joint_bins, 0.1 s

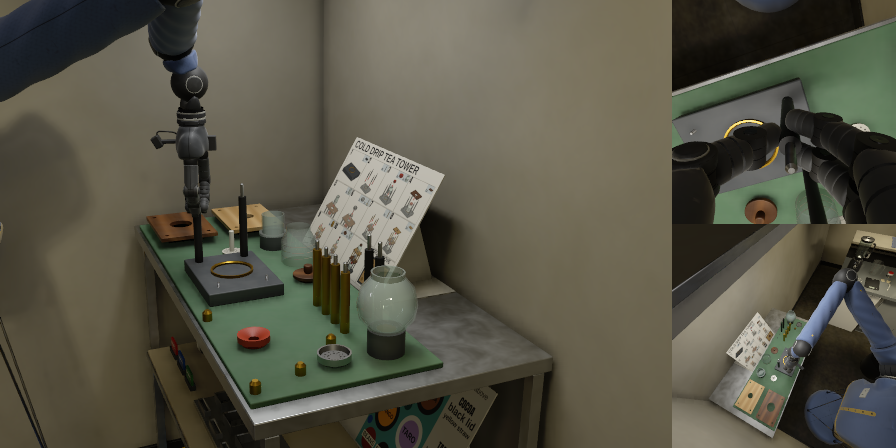R joints 120 20 -109 123 -69 19 114, 585 8 173, 0 -1 -100, 21 98 -1, 2, tips 0 -13 177, 15 10 177, -15 13 177. Torso joints 600. Base. Camera 482 -1605 643, 24 92 -31, 97 -25 1

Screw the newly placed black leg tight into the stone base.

126 128 130 128 126 127 164 0 128 128 128 128 128 128 128 128 128 129 128 128 128
